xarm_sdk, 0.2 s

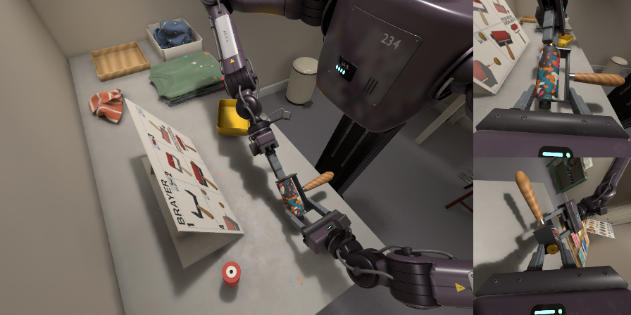R 332 38 137, 1 87 -50, 32 47 82, 30. L 320 135 83, -1 -91 -42, -100 0 1, 65. Camera 604 258 669, -30 -50 -81, -87 49 1
right.set_servo_cartesian([331.6, 38.4, 136.6, 121.2, -15.8, 170.1])
right.set_gripper_position(235)
left.set_servo_cartesian([320.4, 134.8, 82.7, 179.1, -64.9, -89.4])
left.set_gripper_position(499)

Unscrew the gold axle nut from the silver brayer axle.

right.set_servo_cartesian([331.1, 38.3, 136.8, 121.2, -15.8, 170.1])
right.set_gripper_position(3)
left.set_servo_cartesian([320.3, 134.8, 83.4, 179.0, -65.1, -89.2])
left.set_gripper_position(192)
